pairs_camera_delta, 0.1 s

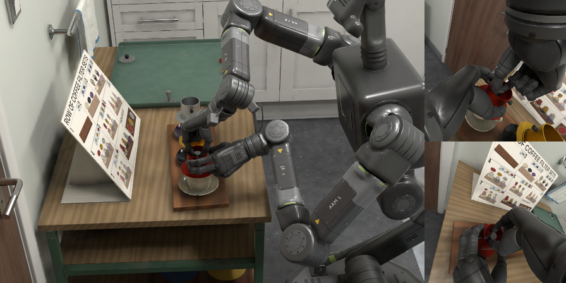R -39 28 1684, 2 83 55, -92 -21 34, 7, tips 12 32 124, 16 62 126, 7 45 63, -10 43 56, -22 42 51. L -37 45 1697, -78 11 61, 49 -49 72, 55, tips 15 -12 124, 24 -82 125, 7 -82 126, -10 -43 56, -22 -42 51. Base. Camera 1099, -2 -83 -56

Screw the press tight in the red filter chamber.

R: position x=-1 y=-1 z=-1 rotation rx=+0.0 ry=+0.1 rz=+0.0 grip=+3 thumb thumb_x=+1 thumb_y=-2 thumb_z=+0 index index_x=+0 index_y=+2 index_z=+0 middle middle_x=+0 middle_y=+0 middle_z=+1 ring ring_x=+0 ring_y=-1 ring_z=+0 little little_x=+0 little_y=+0 little_z=+0 | L: position x=+1 y=-1 z=-2 rotation rx=-0.2 ry=-0.1 rz=+0.1 grip=+6 thumb thumb_x=+0 thumb_y=+5 thumb_z=+0 index index_x=+0 index_y=-5 index_z=+0 middle middle_x=+0 middle_y=-5 middle_z=+0 ring ring_x=+0 ring_y=+1 ring_z=+0 little little_x=+0 little_y=+1 little_z=+1 | base forward=+0 left=+0 turn_left=+0.0
